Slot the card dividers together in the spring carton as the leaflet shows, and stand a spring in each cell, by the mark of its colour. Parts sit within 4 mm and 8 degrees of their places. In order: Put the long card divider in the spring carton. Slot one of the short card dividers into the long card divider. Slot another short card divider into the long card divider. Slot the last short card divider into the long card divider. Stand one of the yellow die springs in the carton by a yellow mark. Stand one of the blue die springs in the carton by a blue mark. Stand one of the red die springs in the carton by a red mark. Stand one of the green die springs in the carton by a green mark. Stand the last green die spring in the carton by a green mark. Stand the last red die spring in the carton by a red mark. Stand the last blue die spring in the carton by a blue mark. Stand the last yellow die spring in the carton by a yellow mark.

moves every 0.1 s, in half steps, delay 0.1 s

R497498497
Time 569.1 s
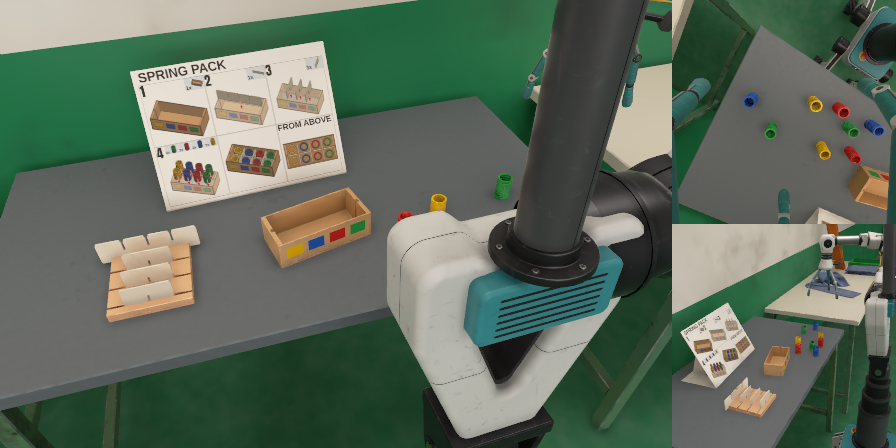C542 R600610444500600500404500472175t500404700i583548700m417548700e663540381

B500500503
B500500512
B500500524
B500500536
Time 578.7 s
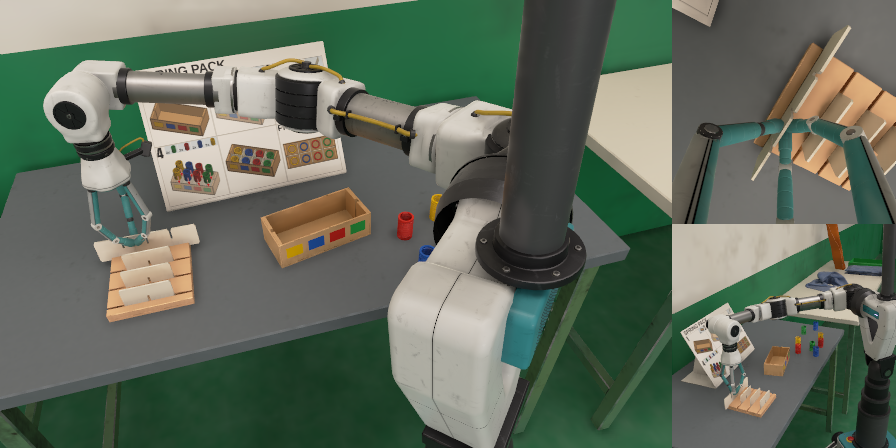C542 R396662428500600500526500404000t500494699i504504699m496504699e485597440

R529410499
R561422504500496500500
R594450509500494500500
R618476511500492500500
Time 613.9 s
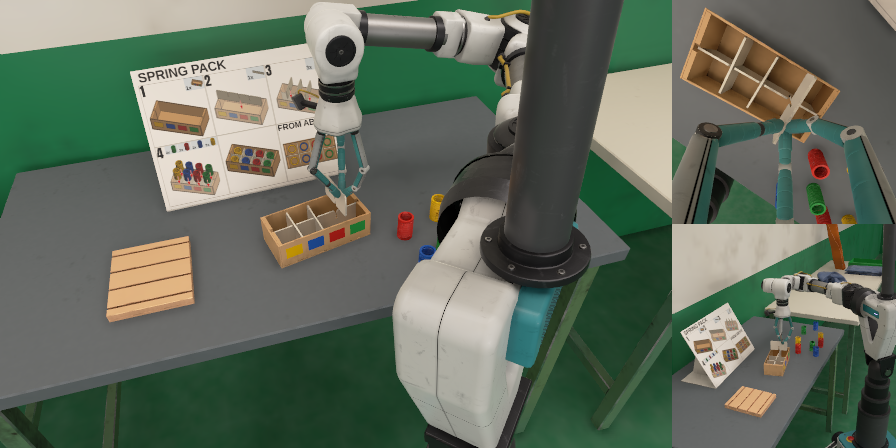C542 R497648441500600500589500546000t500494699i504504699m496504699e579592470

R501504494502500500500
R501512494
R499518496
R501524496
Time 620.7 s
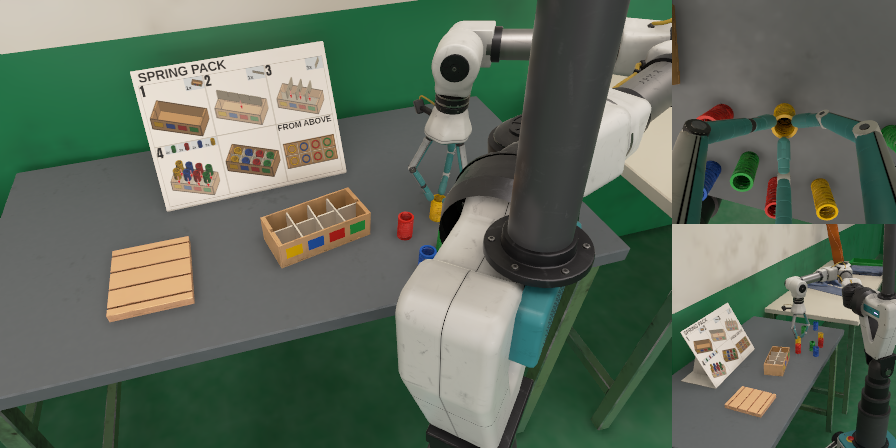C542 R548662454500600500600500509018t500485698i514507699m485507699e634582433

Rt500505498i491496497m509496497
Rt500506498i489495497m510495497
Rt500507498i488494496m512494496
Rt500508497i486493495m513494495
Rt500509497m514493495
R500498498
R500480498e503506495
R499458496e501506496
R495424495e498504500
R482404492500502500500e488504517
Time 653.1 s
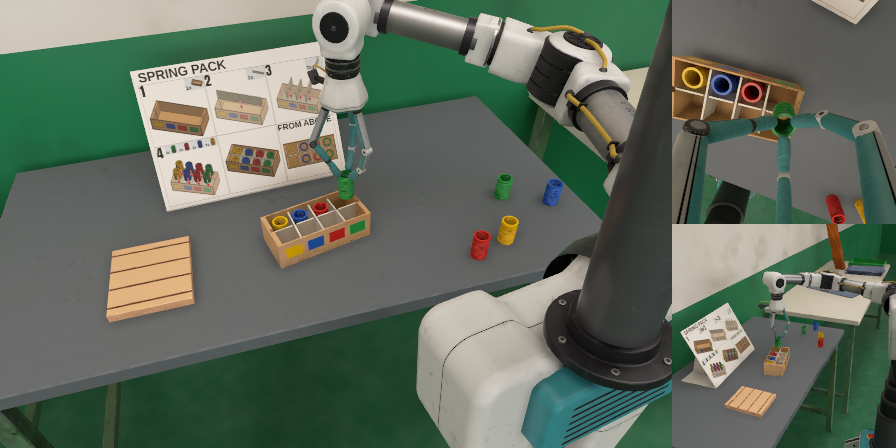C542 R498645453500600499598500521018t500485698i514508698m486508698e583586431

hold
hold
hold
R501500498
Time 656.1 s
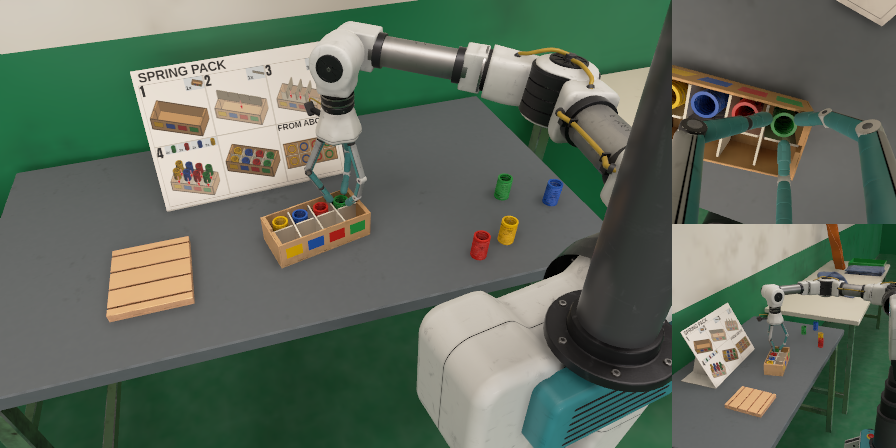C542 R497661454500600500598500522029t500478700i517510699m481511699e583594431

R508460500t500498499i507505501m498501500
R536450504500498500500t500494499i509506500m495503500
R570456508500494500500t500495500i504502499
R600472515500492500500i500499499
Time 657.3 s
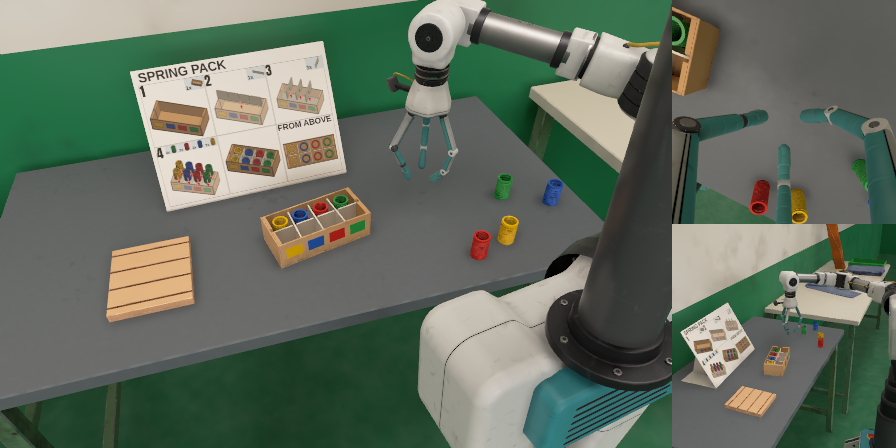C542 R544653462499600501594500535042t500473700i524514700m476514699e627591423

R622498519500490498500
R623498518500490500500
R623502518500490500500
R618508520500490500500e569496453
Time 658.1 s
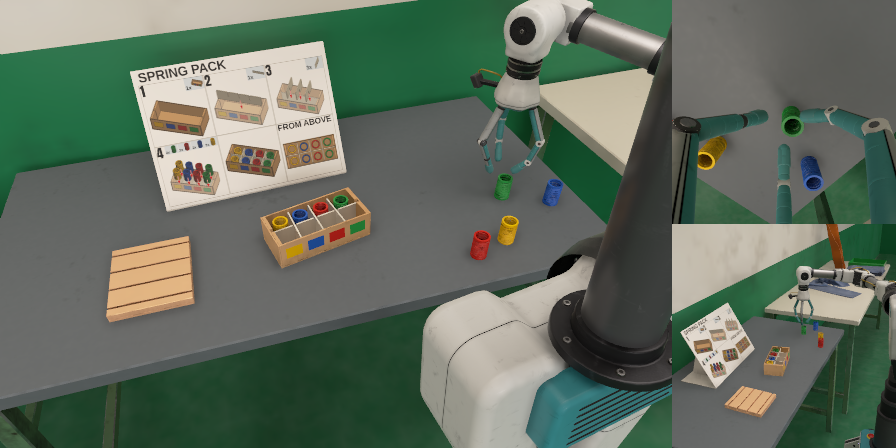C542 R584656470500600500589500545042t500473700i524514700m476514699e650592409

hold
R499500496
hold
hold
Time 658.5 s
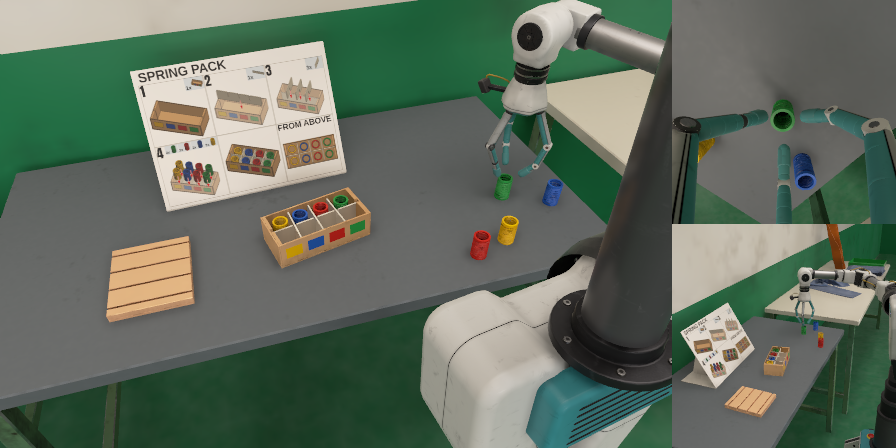C542 R586658470500600500589500546042t500473700i524514700m476514699e651592409

hold
hold
R497506497
R497514497
R497522497
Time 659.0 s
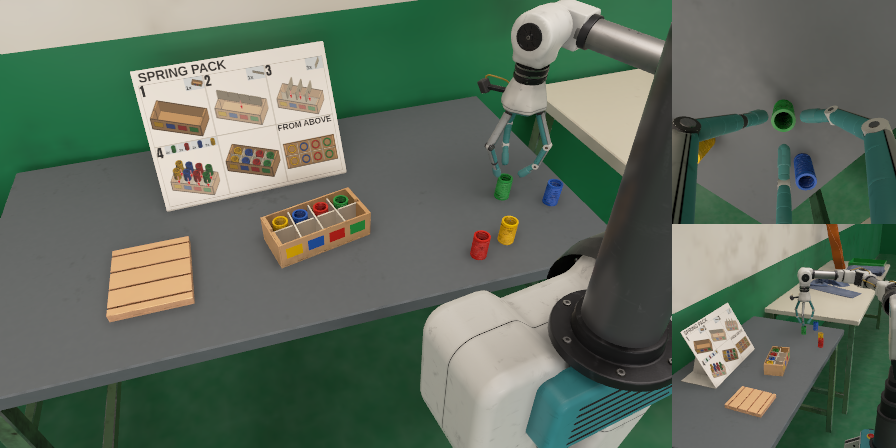C542 R586659470500600500589500546042t500473700i524514700m476514699e651592409

R500520498
R500512498
hold
hold
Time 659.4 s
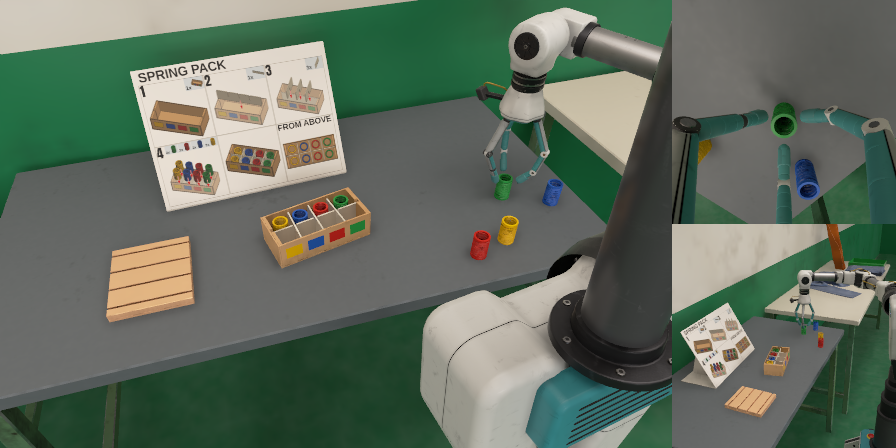C542 R586663470500600500589500546042t500473700i524514700m476514699e651593409

Rt500503500i497498500m502499500
Rt500505500i495497500m504498500
Rt500505500m504498500
Rt500505500i495497500m504498500
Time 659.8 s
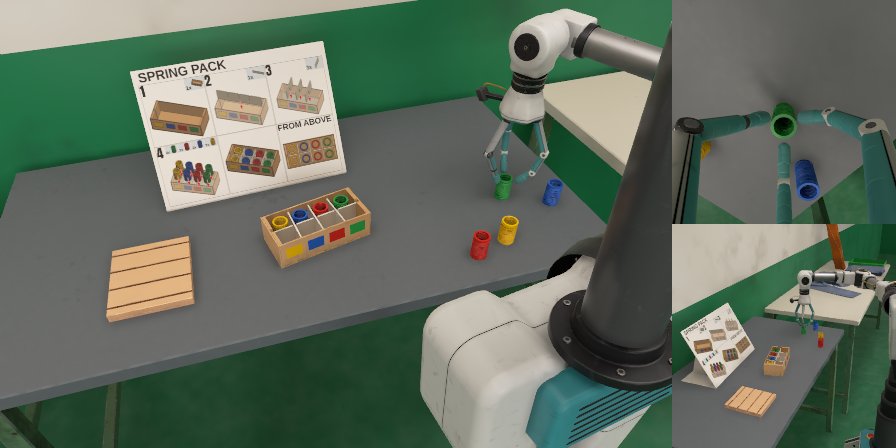C542 R586663470500600500589500546033t500478699i519511700m480512699e651593409

Rt500505500i496497500m504498500
Rt500505500i496497500m504497500
Rt500499500i499500500m504497500
Rt500502499i498499499m501499499
Rt500507498i492495497m506496498
Rt500509497i490494496m507496497
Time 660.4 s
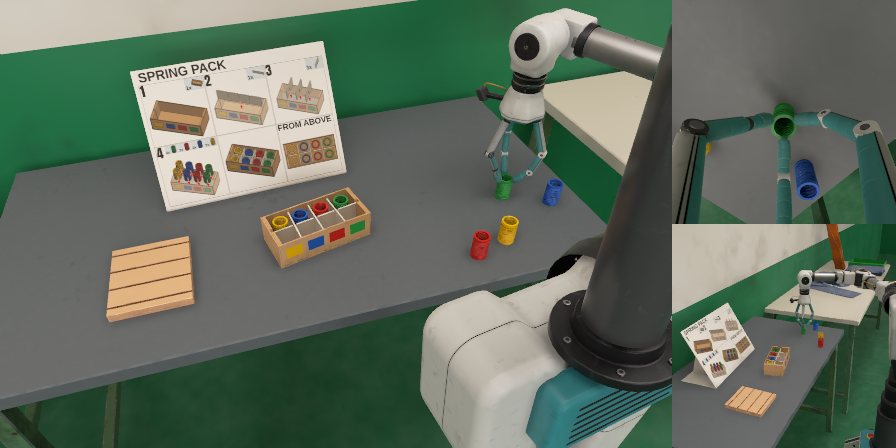C542 R586662470500600500589500546025t500481699i516510700m483510699e651593409

Rt500507498i491495497m507496498
Rt500505499i492495498m508496498
R500496498t500507498i490495497m509495497
R500478498i489494496m511494496
R497454497t500508497i488494496
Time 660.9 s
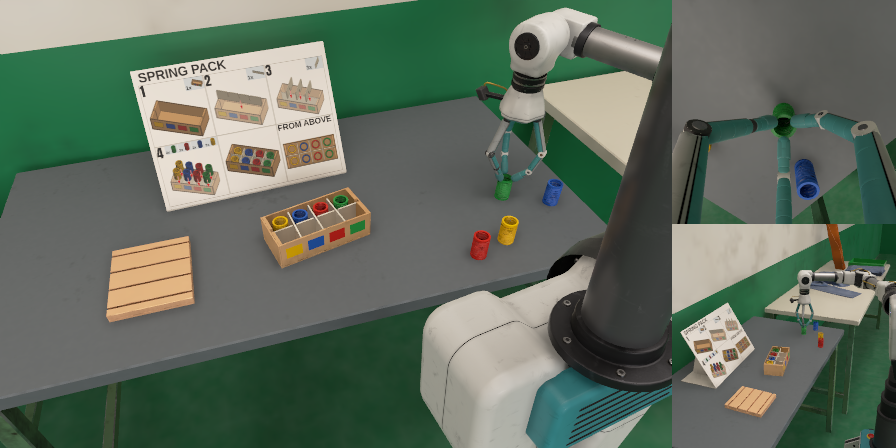C542 R586662470500600500589500546018t500485698i513508699m485508699e651593409

R488420495t500506498i491495497m509495497
R475400489500498500500
R444412480500494500500t500507498i489494496m510494496
R411438470500492500500t500508498i487493496m512493496
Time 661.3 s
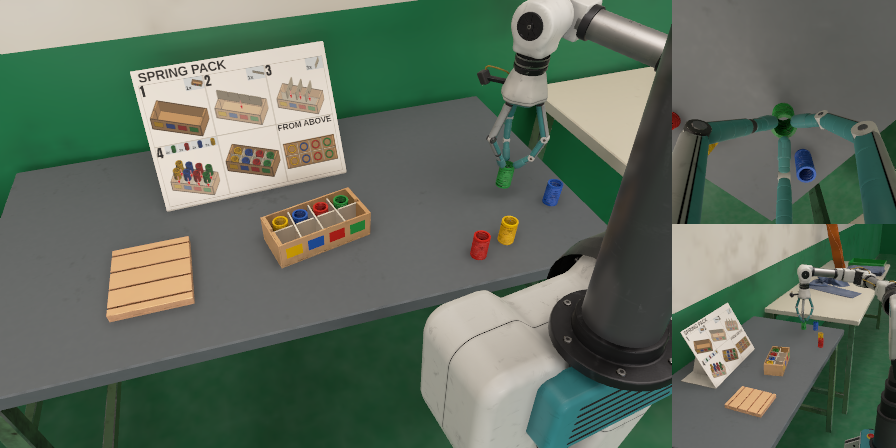C542 R584649469500600500589500546018t500485698i514508699m486509699e648589411

R384468462500490500500t500510497i486492495m513492495
R373484460500490500500e432492545
R373494458500488500500i486492494e430494543
R373496458500488500500e424496543
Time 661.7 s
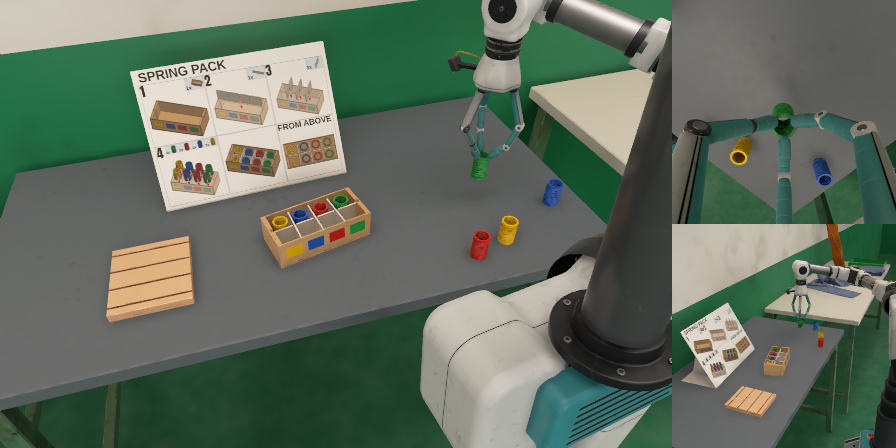C542 R564643463500600500586500552018t500485698i513508699m486509699e636588419

R373498456500488500500e421498539
R371498456500488502500
R373498456500488502500
R373498458500488502500
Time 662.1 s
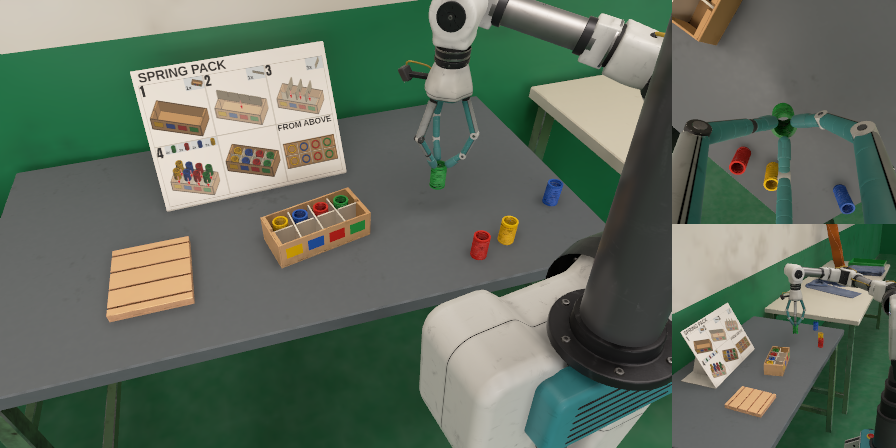C542 R541643456500600500581500558018t500485698i513508699m486509699e620587426

R373496460500490500500
R373496460500490500500
R377498459500490500500
R388500461500490502500
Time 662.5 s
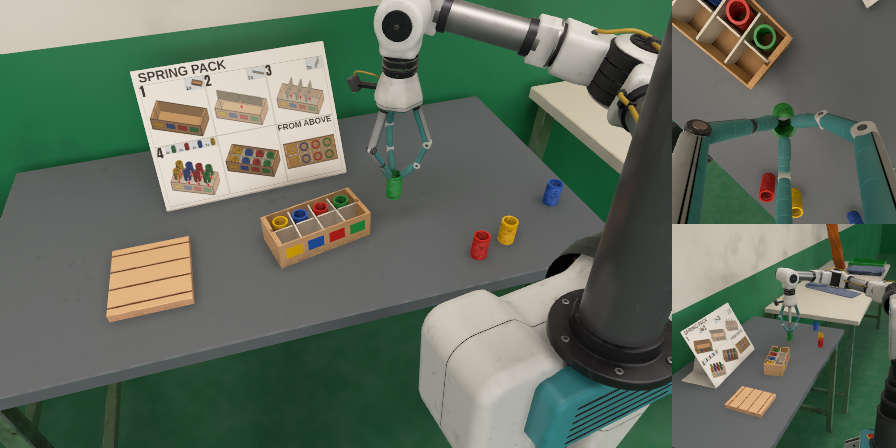C542 R518643449500600500577500563018t500485698i514508699m486509699e601586430

R413506469500492502500
R442510479500494502500
R471508488
hold
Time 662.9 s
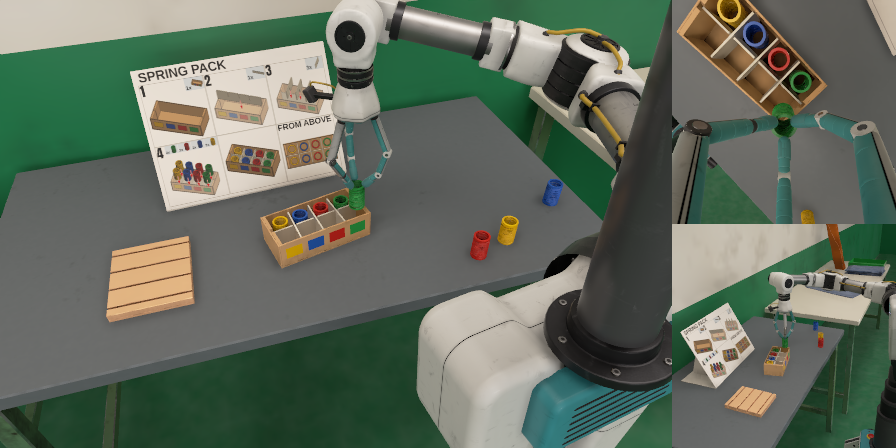C542 R503645444500600500574500567018t500485698i514508699m486509699e590587431

R497498497
hold
hold
R498500499
R496502499
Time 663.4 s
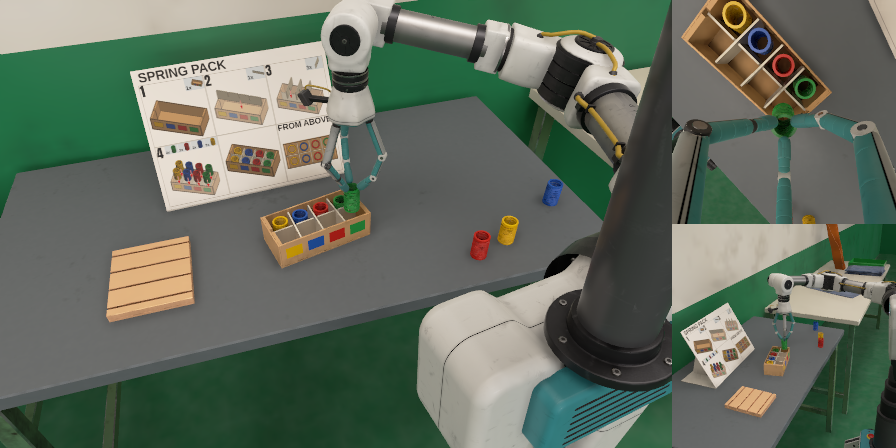C542 R503646444499600500574501567018t500485698i514508699m486509699e590587431

R496510499
R496516499
R498528499
R500538498
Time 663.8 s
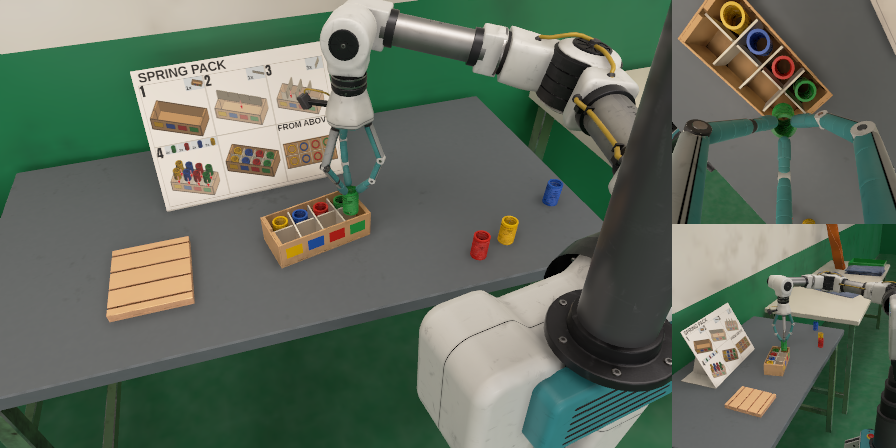C542 R502649444499600500574501567018t500485698i514508699m486509699e589589431

R500544498
R500544498
R499538496
R499532496
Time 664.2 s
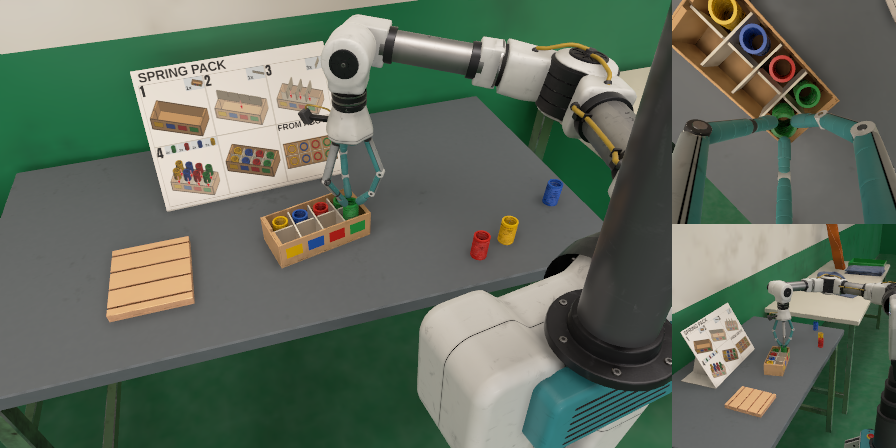C542 R502657444500600500574501567018t500485698i514508699m486509699e590593431

R500522498
R500514498
R499506496
R499502496t500509497
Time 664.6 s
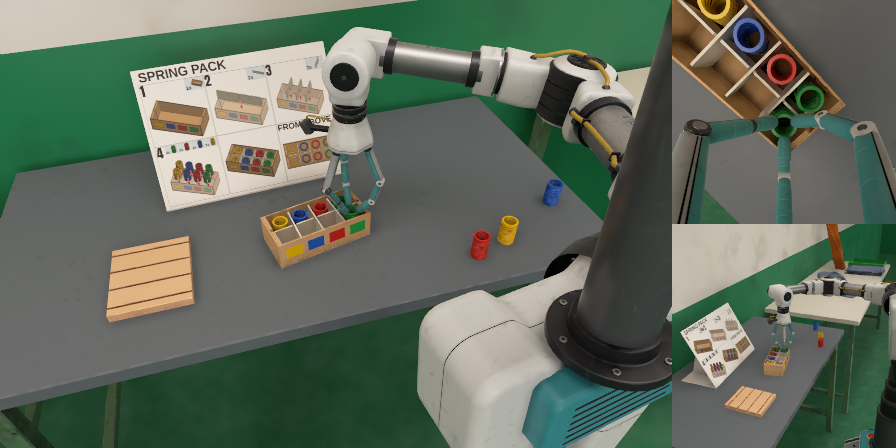C542 R502661444499600500574501567018t500485698i514508699m486509699e590595431

Rt500506498i490495496m509494497
Rt500499500i499499499m501499499
Rt500494501i505503500m496502501
Rt500493501i506504501m495503501
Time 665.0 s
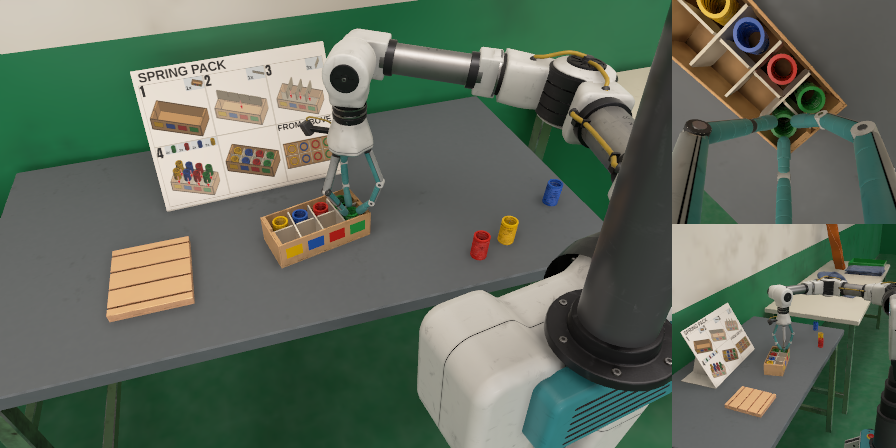C542 R502661444499600500574501567020t500483699i514508699m485508698e590595431

hold
Ri502501500
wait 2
R501480498
R507462494t500497500i503502500m495504500
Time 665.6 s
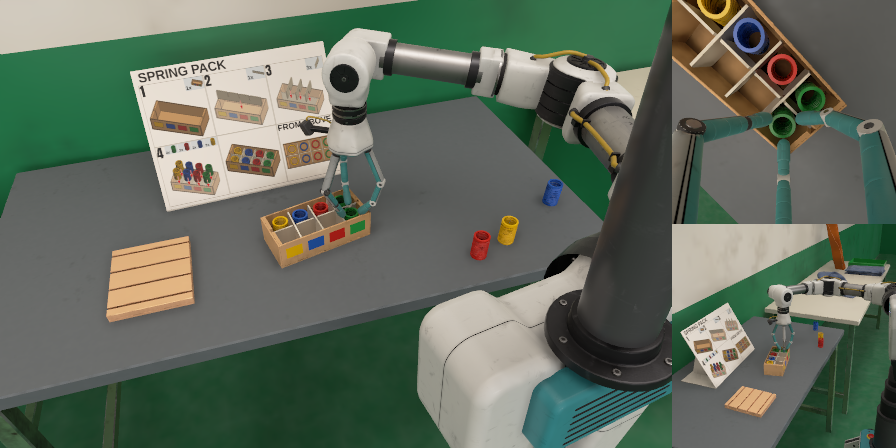C542 R502661444499600500574501567030t500478699i519511699m482510699e590594431

R532450486502498500500t500494500i505503500m494504500
R562454477502496500500m496502500
R592470470500494498500
R609486464500494498500
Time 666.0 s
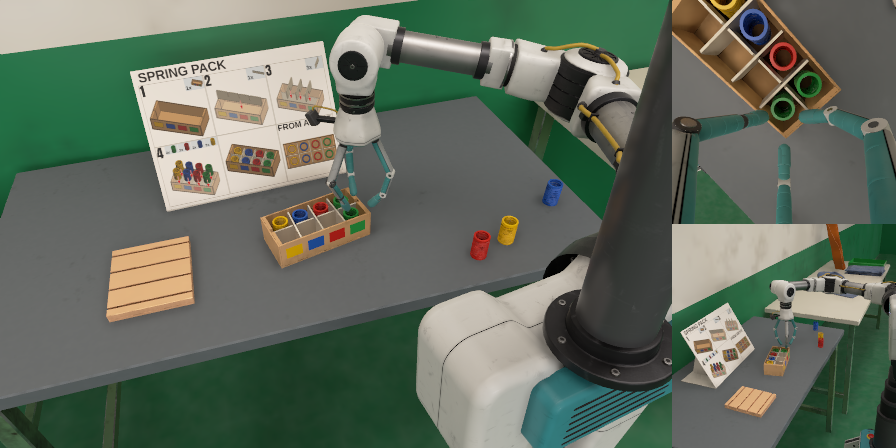C542 R509653442499600501573500568042t500473699i524514699m476514699e600591431

R614498461500492498500e612498478
R616500460500492500500
R616498460498492500500
R616500460498494499500
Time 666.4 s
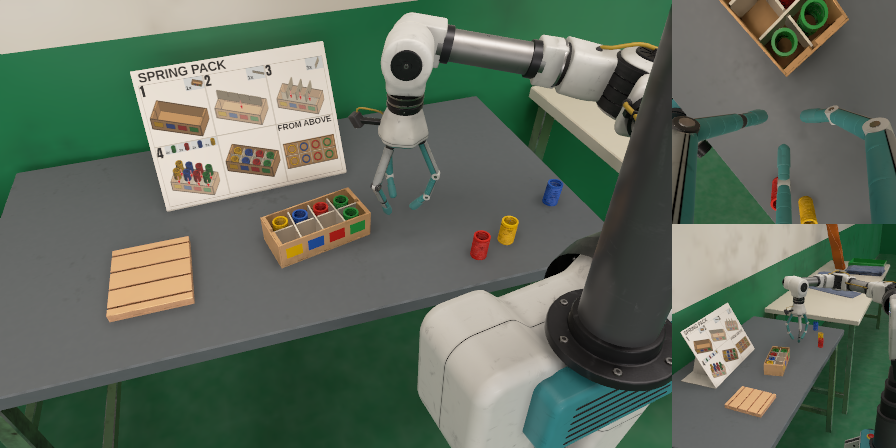C542 R530653436499600501570500572042t500472699i524514699m476514699e621591426

R616500460498494499500
R614502461500494498500
R608508462500494498500
R597516465500494498500
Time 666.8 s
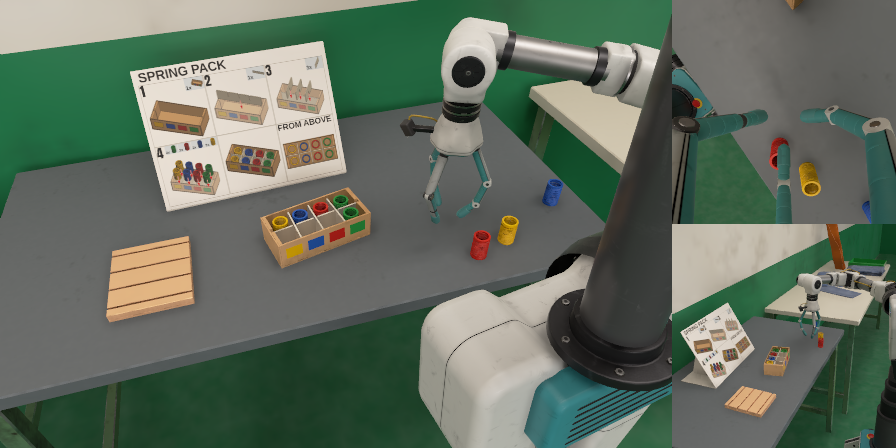C542 R551653429499600501567500575042t500472699i524514699m476514699e641592416

R570522475
R543524484500496498500
R519518492
R505508495
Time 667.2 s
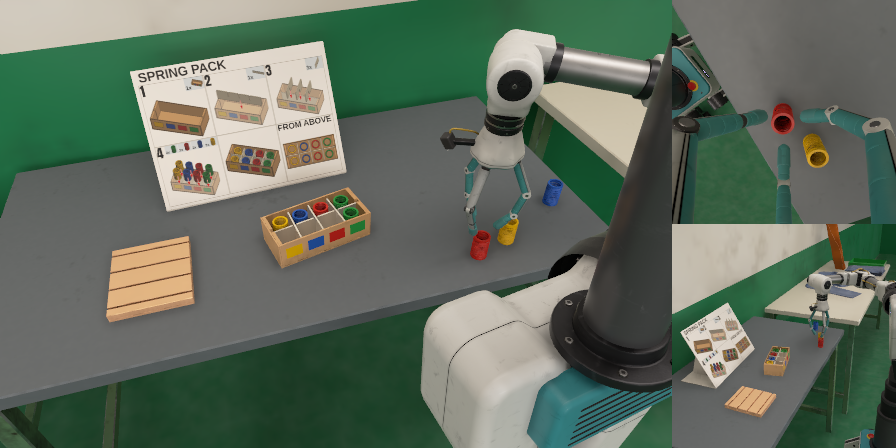C542 R563657425500600501565500576042t500472699i524514699m476514699e650593409

hold
hold
R500506498
R501516498
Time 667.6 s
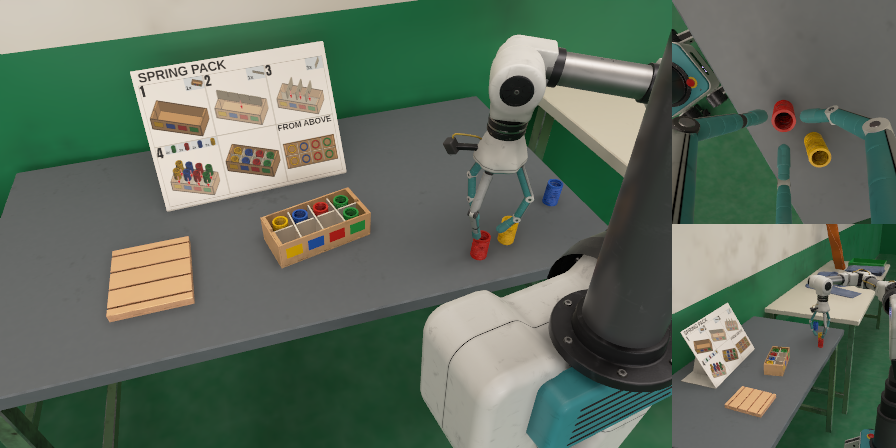C542 R564658425500600501564500577042t500472699i524514699m476514699e650593409

R501522496
R499520496
R497514497
hold
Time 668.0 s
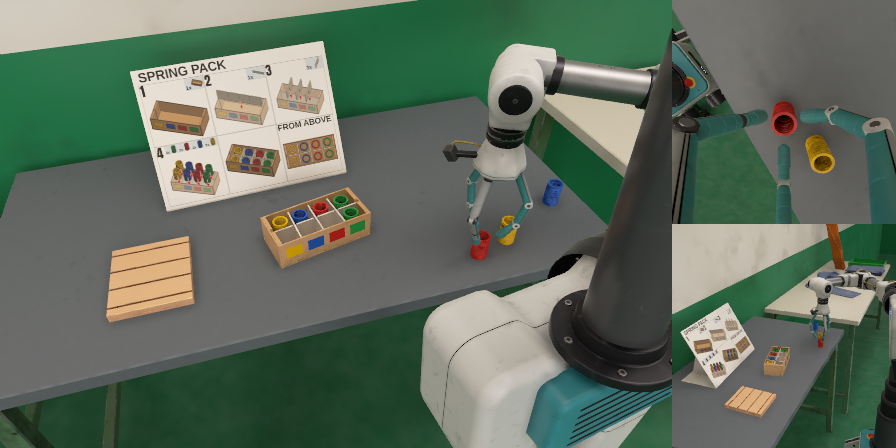C542 R564662425500600500564499577042t500472699i524514699m476514699e651594409

hold
R500496498t500502500i498499500m502499500
Rt500504500i496498500m504498500
Rt500504500m504498500
Rt500504500i496498500m504498500
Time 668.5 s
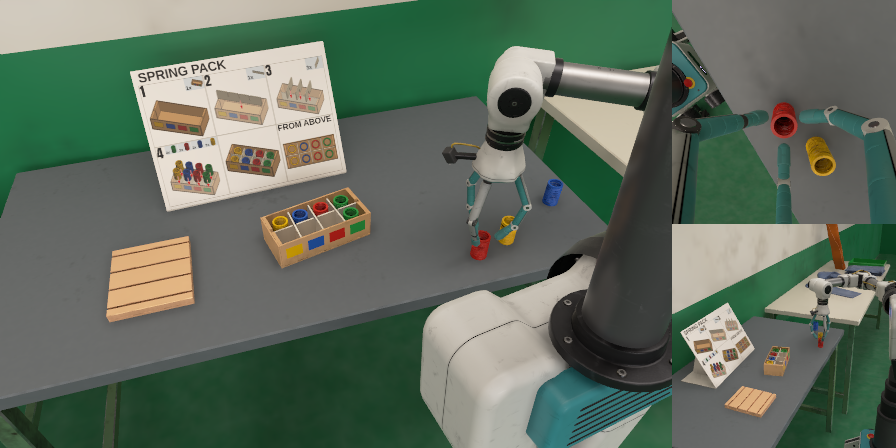C542 R564663425500600501564500577036t500475699i521512699m479512699e651595409

Rt500504500i496498500m504498500
Rt500504500i496498500m504498500
Rt500504500i497498500m504498500
Rt500504500i496498500m504498500
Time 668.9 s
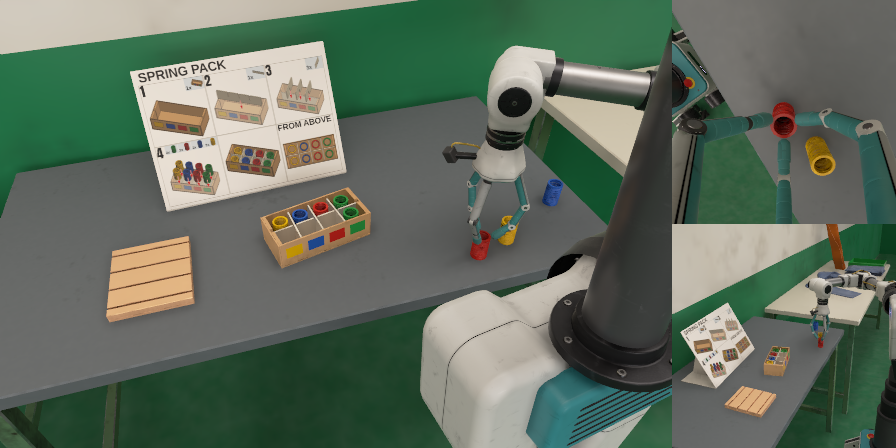C542 R564662425500600501564500577026t500480699i517510699m484510699e651595409

Rt500499500i501500500m500499500
Rt500504499i495497498m505497498
Rt500507498i491495497m509495497
Rm508496497
Rt500505499i492495498m508496498
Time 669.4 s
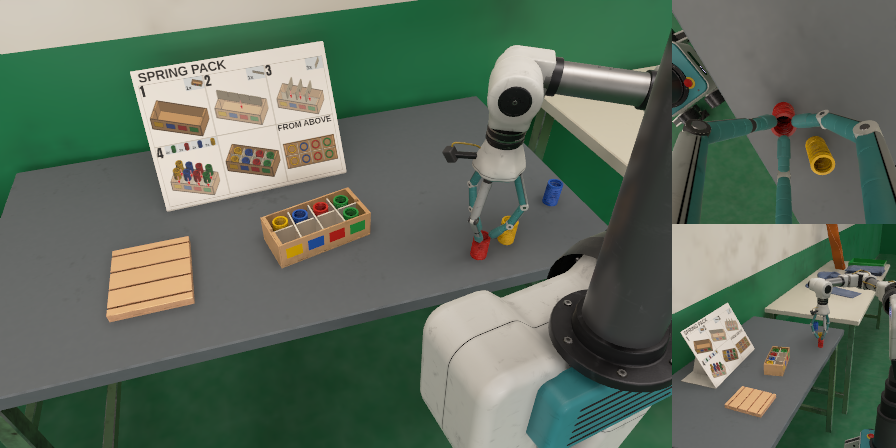C542 R564662425500600501564499577018t500485699i514508699m487507699e651594409

Rt500506498i491494497m509495497
R499496496t500507497i489494496m511494496
R499480496t500508497i488493495m512493495
R497456497t500509497i486492495m514492495
R492422500
R480404501e479468517
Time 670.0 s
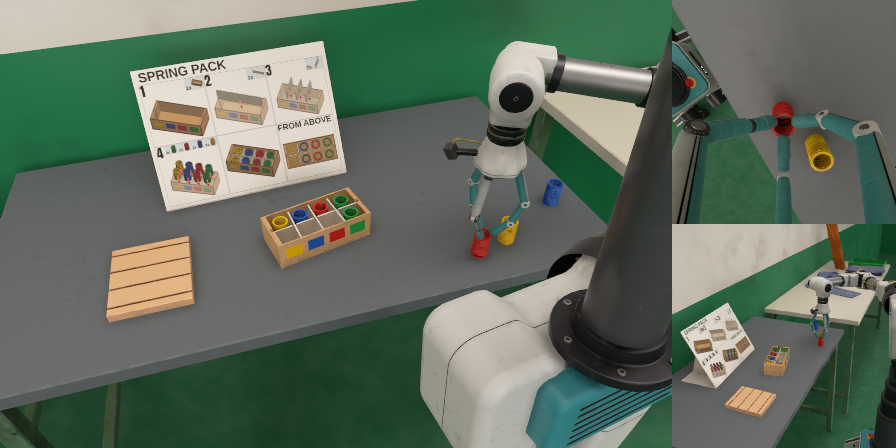C542 R564658425500600501564500577018t500485698i514508699m487507699e650593409

R447412508498498500500e449468539
R411438513498496500500
R385468519500494500500
R374486522500492500500
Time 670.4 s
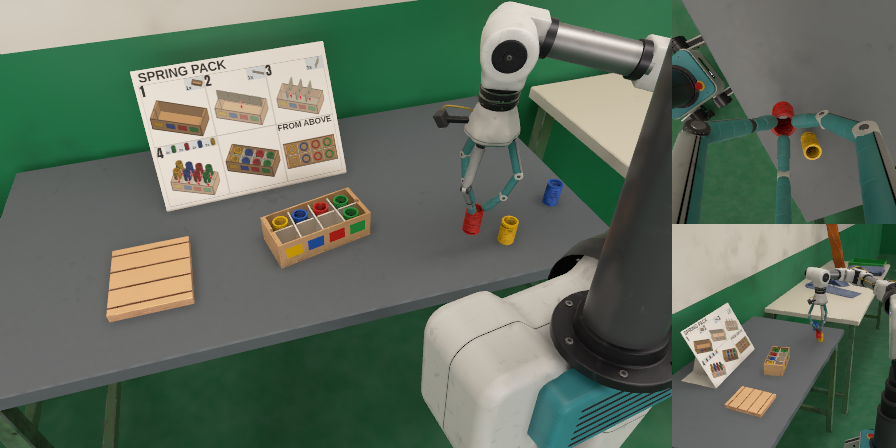C542 R553644427500600500563500577018t500485698i514508699m487507699e637588418

R371494520500492500500
R372496522502494500500
R374498522502494500500
R374496522502494501500e384488529
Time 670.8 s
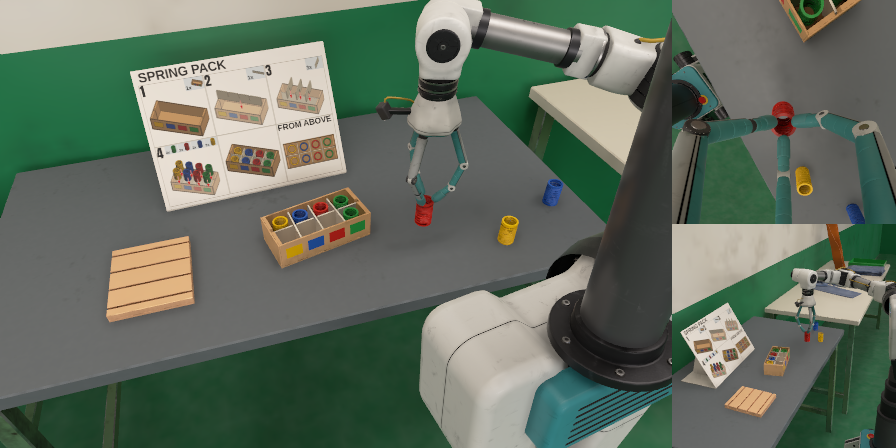C542 R531643431501600499560500580018t500485698i514508699m487507699e614588428

R374496522500494502500
R374496522502494501500
R377500519502494501500
R387502516502494501500
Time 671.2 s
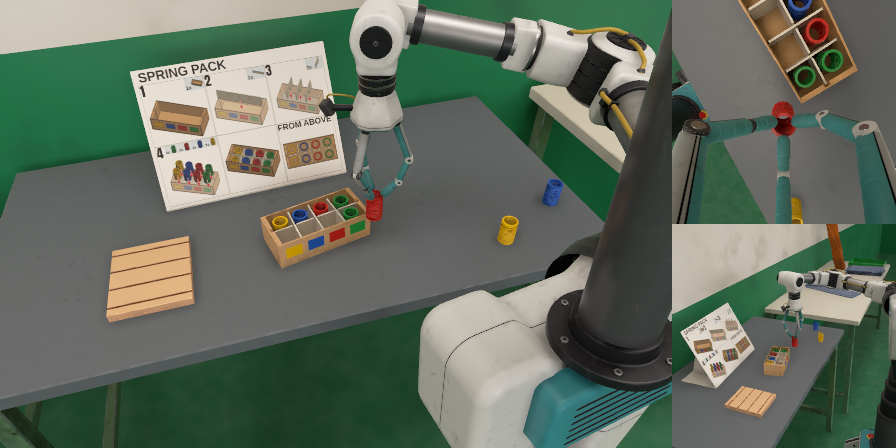C542 R508643436501600499557500582018t500485698i514508699m487507699e592586431

R413506512
R443510509502496501500
R472508504
hold
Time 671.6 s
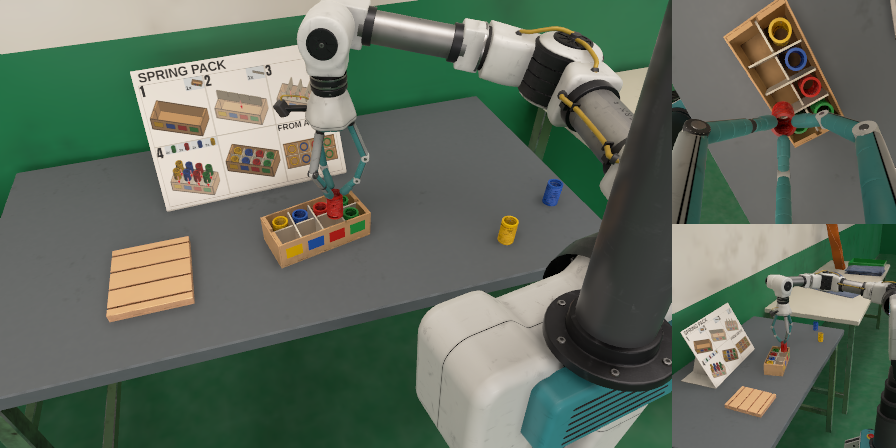C542 R493645438501600500554500584018t500485698i514508699m487507699e580586431

R497498497
hold
hold
R500500498
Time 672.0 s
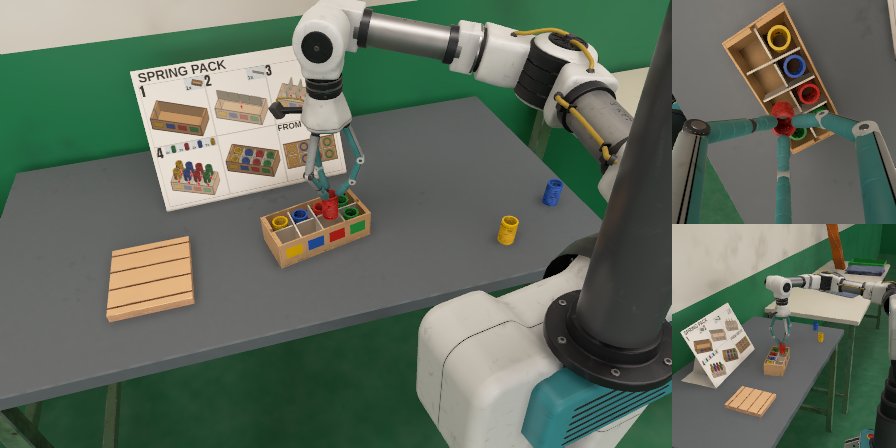C542 R492645438500600500554500584018t500485698i514508699m487507699e580586431

R500504498
R500514498
R500522498
R500530498
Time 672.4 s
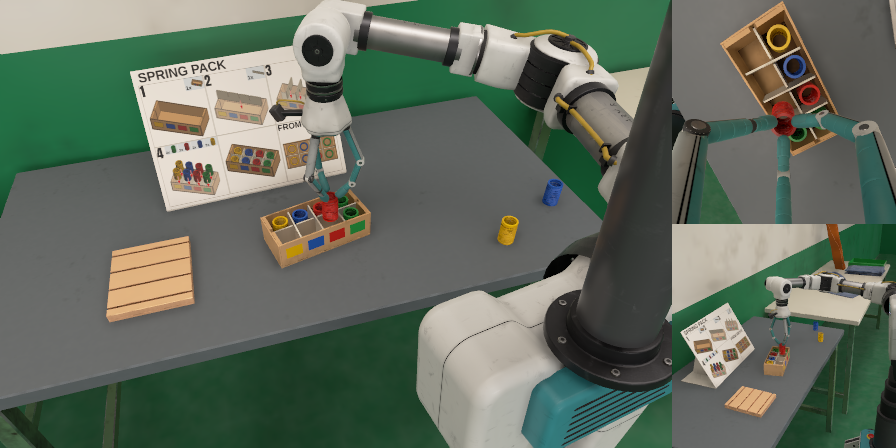C542 R492648439500600500554500584018t500485698i514508699m487507699e580587431

R500538498
R500542498
R499544496
R499538496
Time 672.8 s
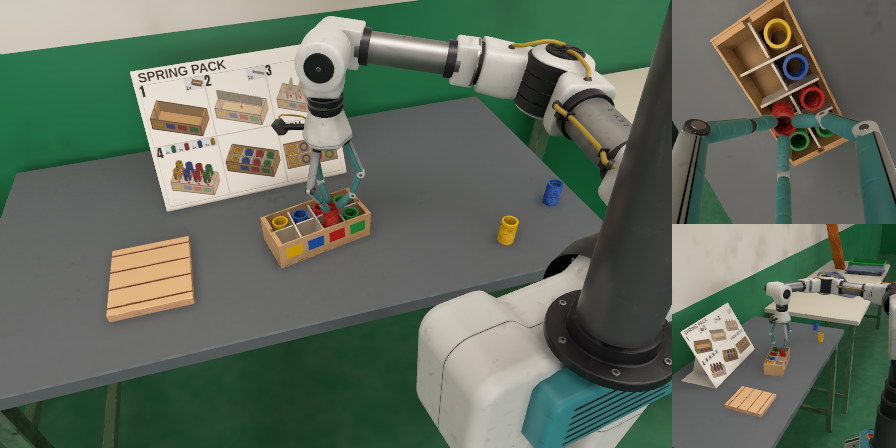C542 R493656439500600500554500584018t500485698i514508699m487507699e581591431

R497528497
R500518498
R500512498
hold
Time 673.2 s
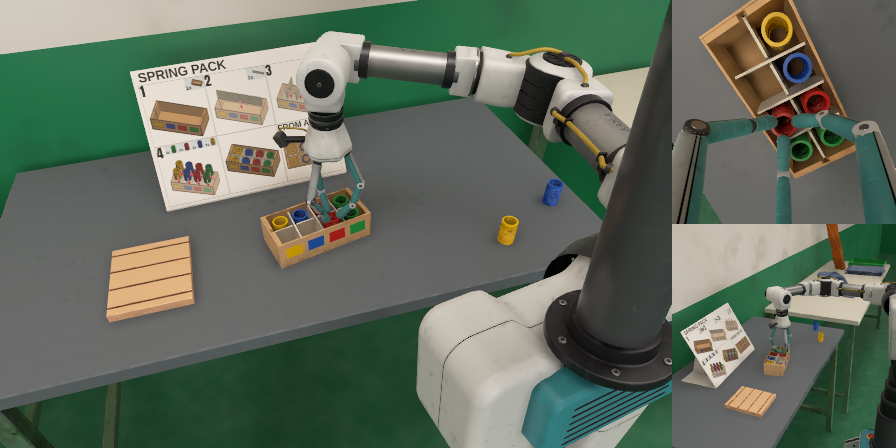C542 R492660439500600500554500584018t500485698i514508699m487507699e581593431

R499502496
Rt500506498i491494496m509495496
Rt500499500i498499499m501500499
Rt500494502i504502501m495503501
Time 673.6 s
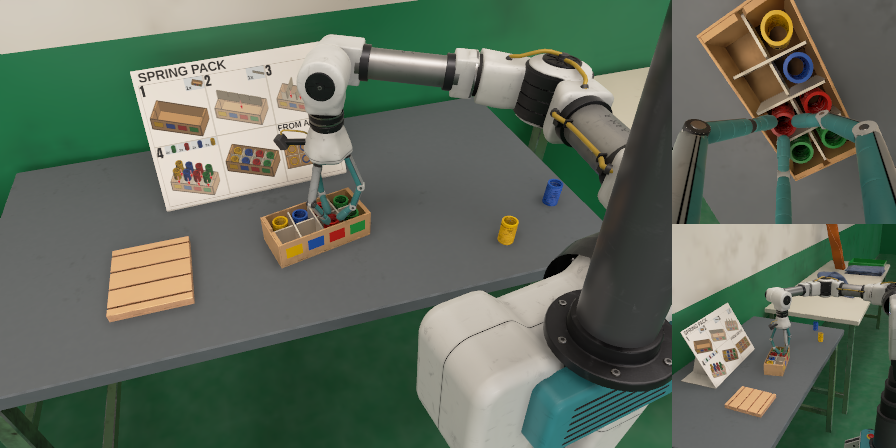C542 R492661439500600500554500584019t500484698i514508698m487507699e581594431

Rt500494502i505503501m494504501
Rt500495501
hold
hold
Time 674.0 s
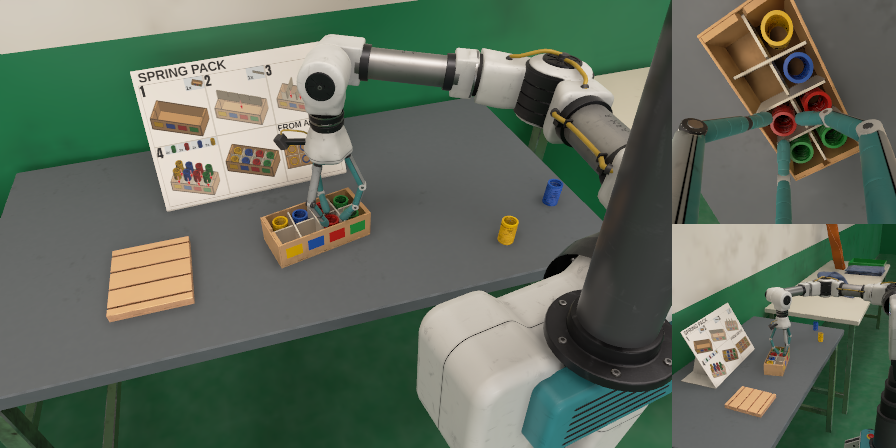C542 R492661439500600500554500584030t500479700i519511699m481511700e581594431

hold
Rt500501500m501500500
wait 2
R500480498
R506460499t500497500i502501500m497501500
R532450505t500494500i505503500m495503500
R566454511
